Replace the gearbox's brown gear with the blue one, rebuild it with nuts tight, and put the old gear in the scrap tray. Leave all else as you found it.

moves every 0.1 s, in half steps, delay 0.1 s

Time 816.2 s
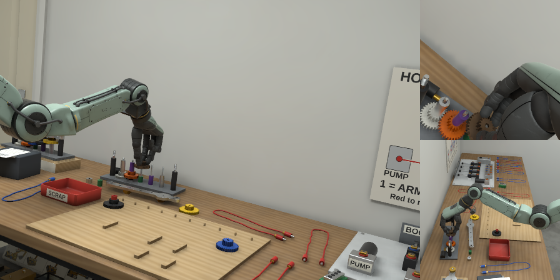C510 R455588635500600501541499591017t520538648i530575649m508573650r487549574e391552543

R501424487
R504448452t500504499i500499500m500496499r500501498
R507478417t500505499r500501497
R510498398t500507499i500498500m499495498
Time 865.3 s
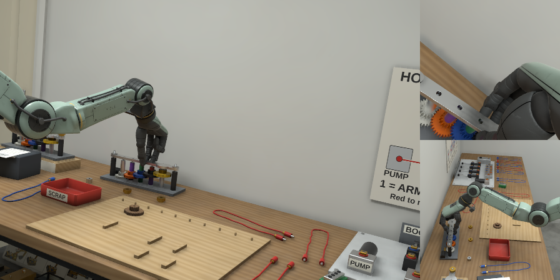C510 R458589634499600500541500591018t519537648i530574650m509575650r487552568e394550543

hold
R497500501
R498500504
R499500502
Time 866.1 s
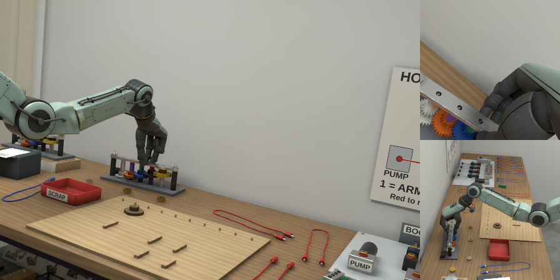C510 R458590634499600500541500591018t519537648i530574650m509575650r487552568e393550543

R500502500
hold
hold
R498502499t501512497i499493498m499494498
Rt500501500i500499500m500499500
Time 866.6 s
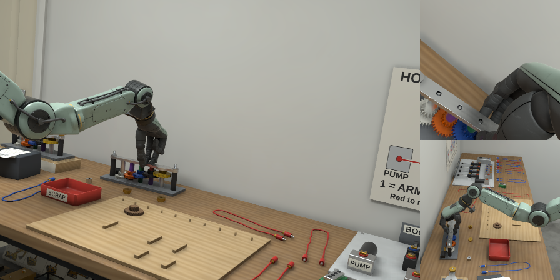C510 R458591634499600500541500591018t519537648i530574650m509575650r487552568e393550543

Rt500499500i500501500m500501500
R500502500i500501500
Rt500500499i500501500m500501500
Rt500499500i500501500m500501500
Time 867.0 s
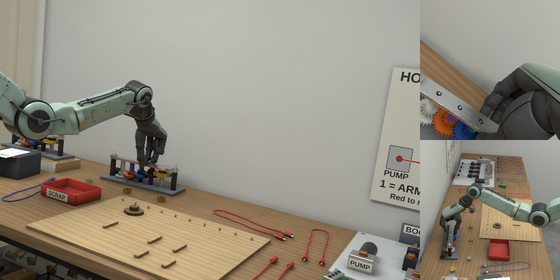C510 R458591634499600500541500591022t519535649i531576650m509576650r487552568e393551543

Rt500496500i500505500m500505500r500500501
Rt500493500i500507500m500507500r500498505
Rt500495500m500505500r500497508
Rr500497508
Rr500499506
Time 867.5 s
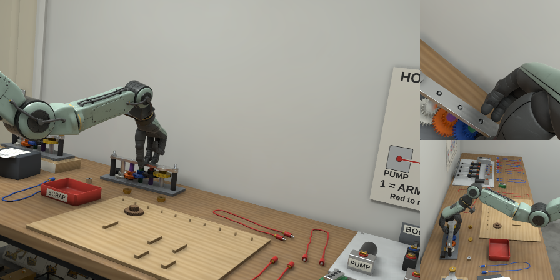C510 R458591634499600500541500591035t519529648i531583650m509583650r487550573e393551543

Rt501500500
R500488500r500500502
R500472500
R495458488500496500500r500500501
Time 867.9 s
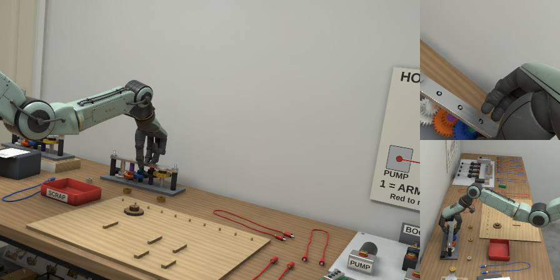C510 R458590634499600500541500591036t519529648i531583650m509583650r487549579e393550543

R487452465500486500500
R479468443500478500500
R472496426500472500500
R470528422499468502500
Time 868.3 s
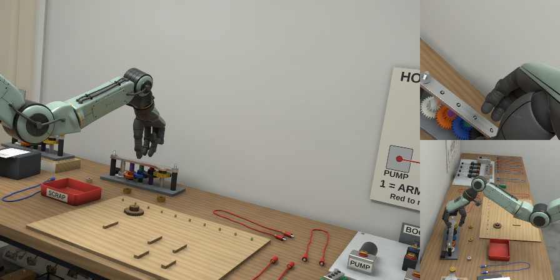C510 R456581627500600501533499595036t520529648i531584650m509583650r487549580e393553539

R470550429499466502500
R478562445497470501500
R486568463497474501500
R492558482499478502500
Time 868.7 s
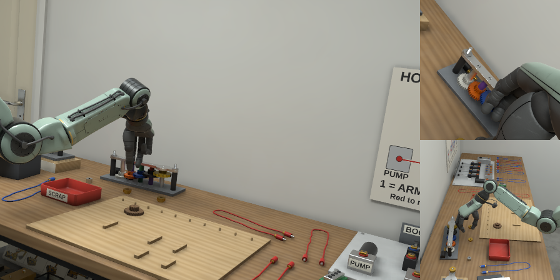C510 R450590612501600501510499600036t520529648i531584650m509583650r487549580e390563528

R498540492499486502500
R499522497500492500500
R498510499
hold
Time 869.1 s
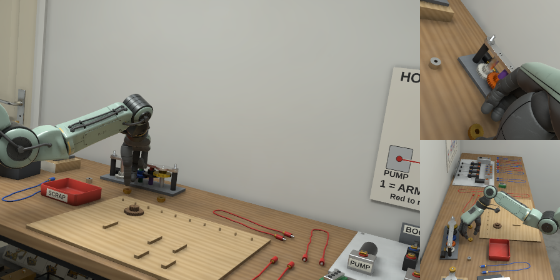C510 R449600609500600500497500600036t520529648i531584650m509583650r487549580e390565526

hold
hold
R500516500
R500532500
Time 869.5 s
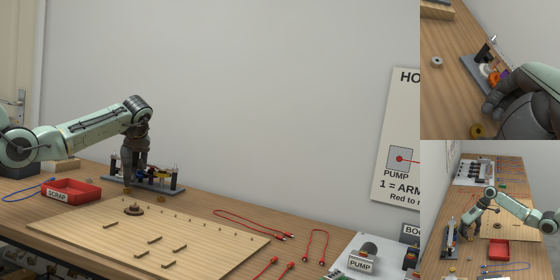C510 R449600609500600500497500600036t520529648i531584650m509583650r487549580e390565526

R500532500499500502500
R500524500
R500512500
hold
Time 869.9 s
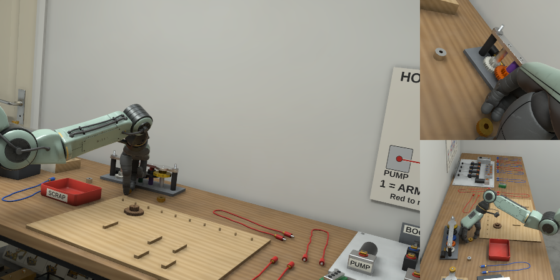C510 R449607609499600500497500600036t520529648i531584650m509583650r487549580e390565526

hold
R500500500
Rt500501500i500497500m499498500
Rt500505500i500493500m499495500
Rm500495500
Rt500504500i500493499m500495500
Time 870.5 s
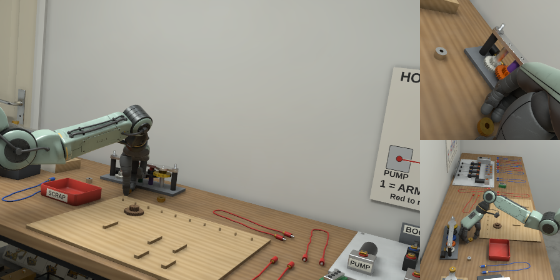C510 R449607609499600500497500600031t520530648i531580650m508581650r487549580e389566525

Rt500504500i500493499m500495500
Ri500494500m500495500
Rt500504500i500498500m500495500
Rt500499500i500501500m500495500
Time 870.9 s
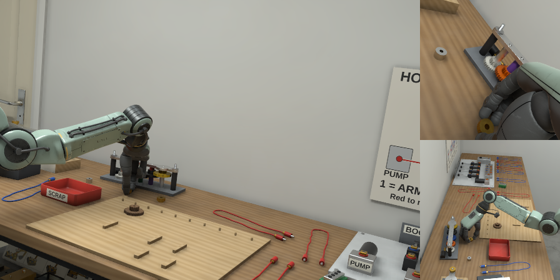C510 R449607609499600500497500600020t520535649i531573650m508574650r487549580e389566525

Rt500501500i500498500m500499500
Rt500506499i499495499m500498499r500500499
Rt500511497i499493498m500497498r500500496
Rt500509497i499495498
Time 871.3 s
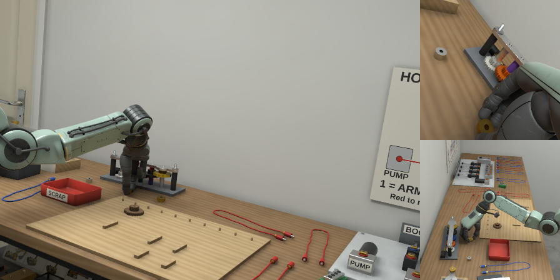C510 R449607609499600500497500600018t520535649i531572650m508572650r487549579e389566525

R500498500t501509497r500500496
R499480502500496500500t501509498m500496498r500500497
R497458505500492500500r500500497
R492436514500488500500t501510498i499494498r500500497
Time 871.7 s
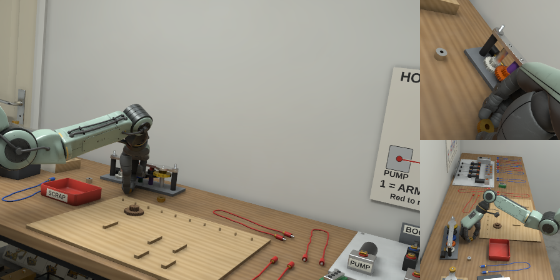C510 R448605609499600500496500600017t520536648i531572650m508572650r487549574e390565526

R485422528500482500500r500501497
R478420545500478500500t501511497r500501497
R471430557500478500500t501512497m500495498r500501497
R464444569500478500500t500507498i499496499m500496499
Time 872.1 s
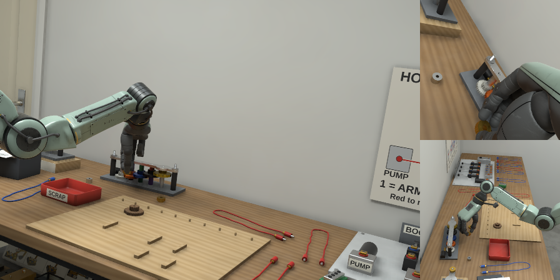C510 R445589615500600500483500599008t520542647i530568649m508569649r487550570e394558532

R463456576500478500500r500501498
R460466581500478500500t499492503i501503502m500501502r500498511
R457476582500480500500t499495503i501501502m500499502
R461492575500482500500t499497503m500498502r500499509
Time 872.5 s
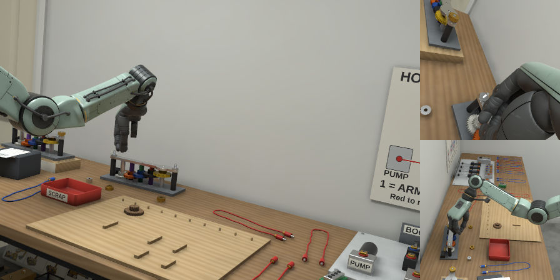C510 R437579632500600500467500594000t520546646i530565648m508566648r487549571e396546545

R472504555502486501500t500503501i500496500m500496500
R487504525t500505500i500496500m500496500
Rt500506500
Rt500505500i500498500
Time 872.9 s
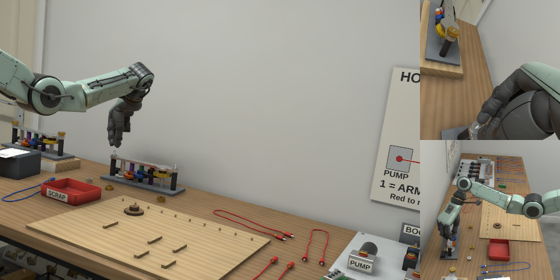C510 R431579644500600499457501590000t520545649i531564650m508563650r487548580e395536553

R502496496t500498500i500504500m500505500
R504484489500504500500t500493500i500508500m500509500
R513478473498510499500t500490500i500511500m500511500
R528488445500518500500t500489500i500512500m500511500
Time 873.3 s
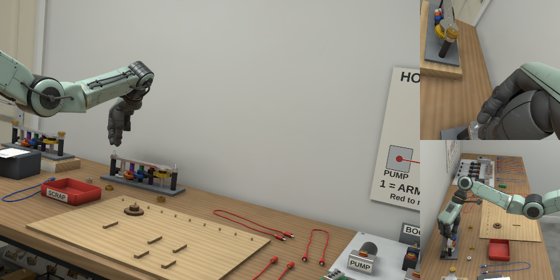C510 R431577643500600500458500591002t520546649i531566650m508567650r487548580e395538552

R538502423500522500500t500489500i500511500m500511500
R540520415499524502500t500490500i500509500m500509500
R540534419499524502500t500494500
R538548423500522500500i500503500
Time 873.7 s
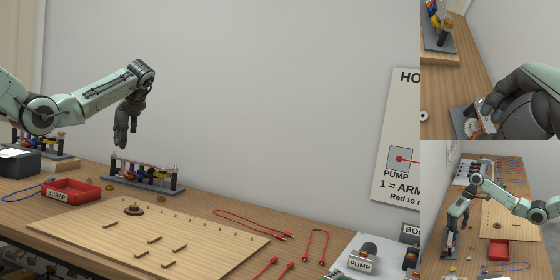C510 R439577628500600500473500596029t519532649i531580650m508581650r487548580e395549542

R533554431498522499500
R524558447497522501500
R517556464500518500500
R508546482500512500500
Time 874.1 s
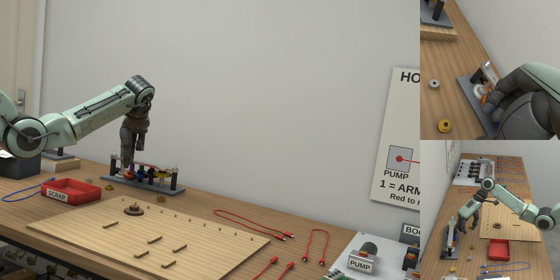C510 R446588613500600500491500600034t519530649i531583650m508583650r487548580e393560530

R503530495498506499500
hold
R500502500
hold
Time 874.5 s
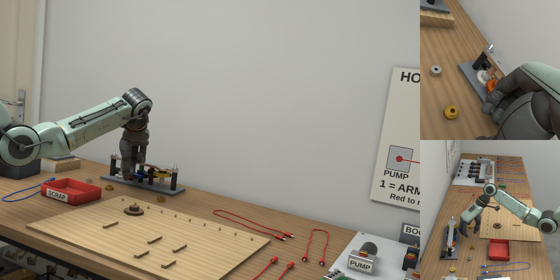C510 R447595610500600500496500600034t519529649i531583650m508583650r487548580e391564527

hold
Rt500499500i500501500
Rt500493501i499508502m499494496
Rt500480502i496523503m498479480
Rt500467500i493532500m499473460
Rt500466497i493531496m501479452
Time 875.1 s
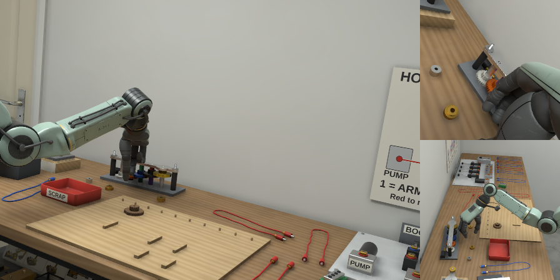C510 R447595610500600500496500600043t519521650i529594652m507573642r487548580e391564527

Ri493519496
Rm501498482
Rm500500492
hold
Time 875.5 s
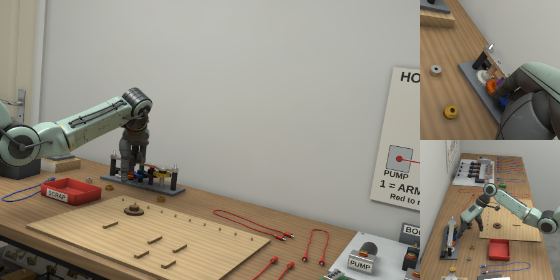C510 R447595610500600500496500600081t519488647i520625649m508552594r487548580e391564527

hold
hold
R497502501500504504500t500509502i499496501
R495504502501508510500t500512502i499493501
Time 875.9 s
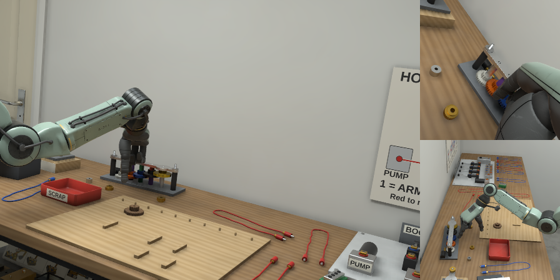C510 R447595610499600500497500600081t519488647i520623649m508552590r487548580e391564527

R495504502500510512500t500514501i500491500
R495504502499510513500t500512500i500493499
R495504502501510514500t500510500i500495499
R495504502501510514500t500509500i500495500
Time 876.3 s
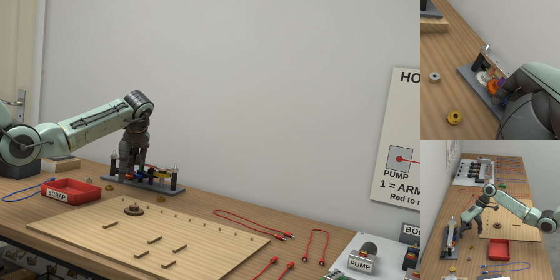C510 R445596611490599500504500600058t519505649i519610650m508552590r487548580e391563527

R495504502501508514500t500510500i500492500
R495504502501508514500t500510500i500490500
R495504502501510514500t500509500i500491500
R495504502502510513500t500509500i500491500
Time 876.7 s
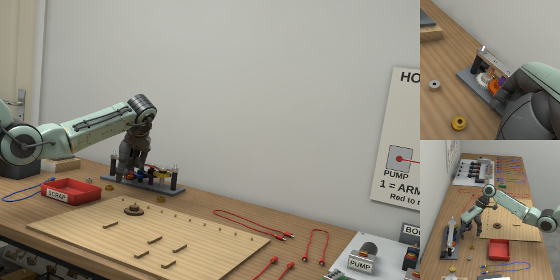C510 R444597611479598502511500599041t519517649i519601650m508552590r487548580e392563527

R493504501502510513500t500508500i500490500
R493506501502510513500t500509500i500489500
R495506502502510513500t500502500i500494500
R496506500504510514500t500503500i500494500
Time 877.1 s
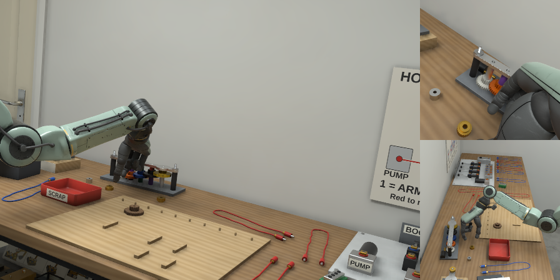C510 R442598611469595506519500598024t519527649i520588650m508552589r487548580e392563526

R494504499504510514500t500501499i500496499
R493504501504510514500t501507498i501491498m500500498r500500498
R493506501504508514500t500501500i500498500m500500501r500500501
R493506501502508513500t500502500i500497500m500501500r499500500
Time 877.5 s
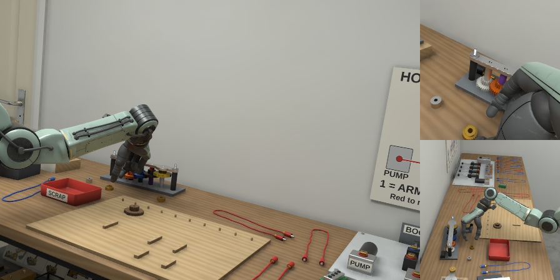C510 R440599612460591511526500596017t520531648i520581649m508552588r487548579e392565524

R493506501504510514500t500506499i500493499m500500497r500501497
R495506502504510514500t500499500i500499500m500500501r500501500
R494504499505510512500i500503501m500500502r500500501
R494504499505510512500i499505501
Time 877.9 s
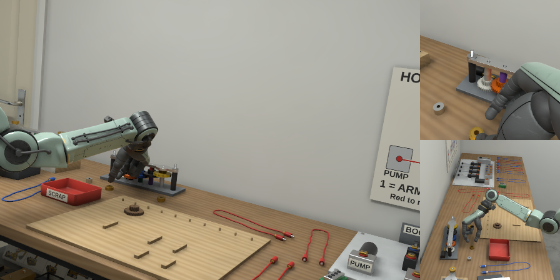C510 R438600612452586517533500594014t520532648i520579649m508552588r487549578e391566523

R493506501507510513500
R493506501507510513500
R493506501504510514500
R493506501505508512500
